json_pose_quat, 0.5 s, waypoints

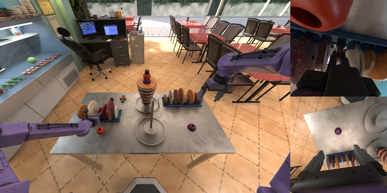R 527 -368 316, 0 0 -100, 0 100 0, 94. L 580 373 70, 85 1 -53, -2 100 0, 15. Base. Head 0 45. Camera 132 0 718, 71 0 -70, 0 -100 0
{"right": {"position": [0.527, -0.368, 0.316], "rotation": [0.000, 0.000, 1.000, 0.000], "gripper": 0.094}, "left": {"position": [0.580, 0.373, 0.070], "rotation": [0.486, -0.007, 0.874, 0.003], "gripper": 0.015}, "base": [0.000, 0.000, 0.000], "head": [0.002, 0.781]}

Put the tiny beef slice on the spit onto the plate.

{"left": {"position": [0.576, 0.373, 0.102], "rotation": [0.487, -0.007, 0.874, 0.003], "gripper": 0.010}}
